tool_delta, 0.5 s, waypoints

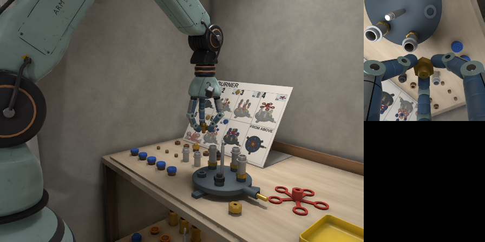R 65 204 798, 0 100 0, -90 0 43, 23, tips 0 -20 146, 16 9 146, -17 9 146. Camera 379, 0 23 97, 100 0 0

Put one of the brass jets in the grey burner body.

R559481577500501500485t500510496i488494494m513492493
